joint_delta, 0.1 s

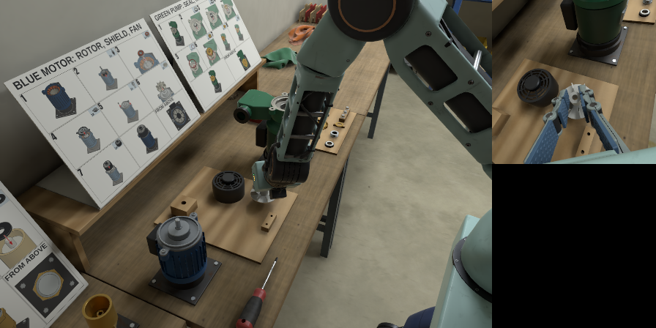R joints -14 43 -14 125 -120 28 -9, 534 -132 73, 45 -50 -74, -74 -67 0, 21. Torso joints 380. Camera 167 527 719, 43 -67 -61, -84 -54 -1

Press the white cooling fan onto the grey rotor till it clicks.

R470425514554468501471479
